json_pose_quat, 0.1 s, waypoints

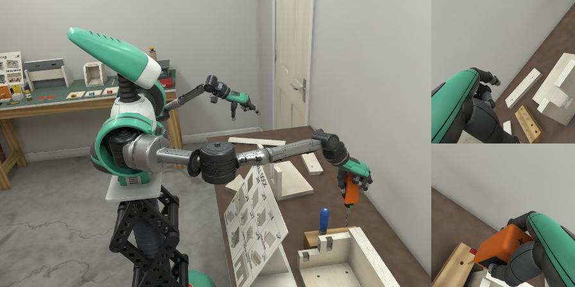R 693 -277 274, 1 -1 -100, 100 -1 1, 36, tips 16 19 125, 24 70 126, 6 70 125, -10 43 56, -22 42 51. L 452 309 304, 27 11 -96, -94 26 -23, 72, tips 16 12 123, 16 -106 123, 6 -44 75, -10 -40 66, -21 -39 60. Base. Camera 224 -1152 971, 5 88 -48, 99 -10 -8
{"right": {"position": [0.693, -0.277, 0.274], "rotation": [0.008, 0.711, 0.703, -0.001], "gripper": 0.036, "thumb": [0.016, 0.019, 0.125], "index": [0.024, 0.070, 0.126], "middle": [0.006, 0.070, 0.125], "ring": [-0.010, 0.043, 0.056], "little": [-0.022, 0.042, 0.051]}, "left": {"position": [0.452, 0.309, 0.304], "rotation": [0.144, -0.608, 0.780, -0.038], "gripper": 0.072, "thumb": [0.016, 0.012, 0.123], "index": [0.016, -0.106, 0.123], "middle": [0.006, -0.044, 0.075], "ring": [-0.010, -0.040, 0.066], "little": [-0.021, -0.039, 0.060]}, "base": [0.000, 0.000, 0.000]}

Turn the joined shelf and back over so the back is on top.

{"right": {"position": [0.662, -0.294, 0.344], "rotation": [0.006, 0.711, 0.703, -0.001], "gripper": 0.021, "thumb": [0.019, 0.055, 0.113], "index": [0.022, 0.051, 0.120], "middle": [0.005, 0.051, 0.118], "ring": [-0.011, 0.042, 0.056]}, "left": {"position": [0.455, 0.282, 0.282], "rotation": [0.194, -0.515, 0.835, -0.025], "thumb": [0.015, 0.013, 0.122], "middle": [0.006, -0.043, 0.075], "little": [-0.021, -0.039, 0.059]}}
